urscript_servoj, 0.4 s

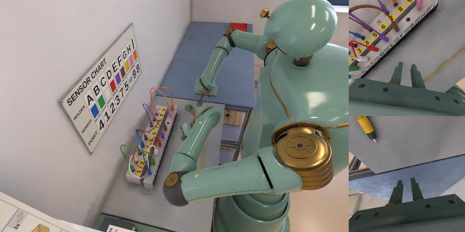R joints 79 56 -107 126 102 -134 35, 343 -354 74, 1 -58 -81, 100 1 0, 21. L joints 71 17 -93 120 71 -109 81, 387 -15 101, 41 -16 -90, -78 -57 -26, 22. Torso joints 322. Base. Camera 269 549 836, 20 -67 -72, -97 -24 -5
servoj([1.3752, 0.9847, -1.8607, 2.1934, 1.7794, -2.3341, 0.6133]) # right
rq_move(205) # right
servoj([1.2405, 0.2962, -1.6272, 2.1019, 1.2462, -1.9016, 1.4127]) # left
rq_move(204) # left
set_torso([0.322])
set_base([0.000, 0.000, 0.0000])

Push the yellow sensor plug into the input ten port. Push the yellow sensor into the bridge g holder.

servoj([1.3826, 0.9453, -1.8833, 2.2025, 1.8086, -2.3513, 0.6769]) # right
servoj([1.3223, 0.3378, -1.6700, 2.1255, 1.5405, -1.9878, 1.2899]) # left
set_base([0.000, 0.000, -0.0001])
